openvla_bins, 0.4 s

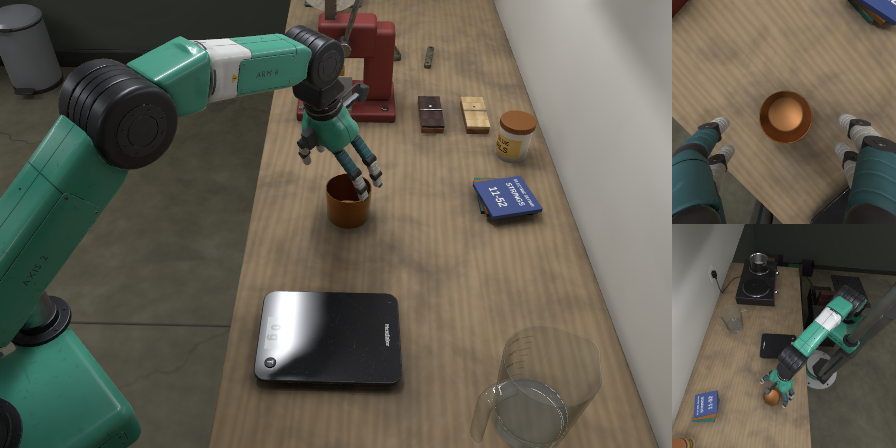R 8 -96 1076, 18 57 80, 71 49 -50, 122, tips 18 -69 147, 18 69 147, -18 69 147, -18 -69 147. Camera 799, 0 -72 -69

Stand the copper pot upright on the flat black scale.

131 137 140 128 128 128 219 128 132 128 128 122 128 128 122 128 128 134 128
